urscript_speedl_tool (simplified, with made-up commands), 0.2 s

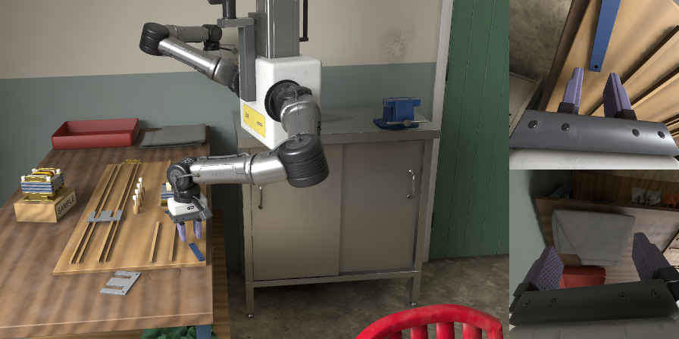R -191 421 2353, 0 100 0, 35 0 -94, 94. L -189 659 1306, 0 100 1, -92 0 -39, 30. Base. Camera 703, -1 35 94, 100 2 0

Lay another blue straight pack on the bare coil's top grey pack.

right: speedl(in_tool([0.000, 0.000, 0.000, 0.00, 0.00, 0.00]), a=5)
right: rq_move(0)
left: speedl(in_tool([-0.006, 0.004, 0.067, 0.00, 0.00, 0.00]), a=5)
left: rq_move(173)
set_base([0.000, 0.000, 0.00])
